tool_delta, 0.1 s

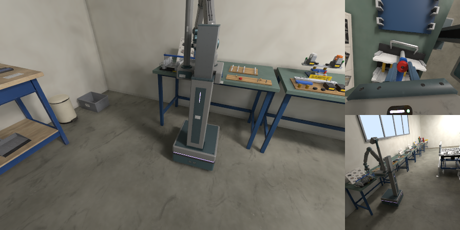R 235 403 1684, 0 100 0, -8 0 -100, 28. Base. Camera 569, 0 57 82, 100 0 0

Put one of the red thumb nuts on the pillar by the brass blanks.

R499500502500500562472 B500500500
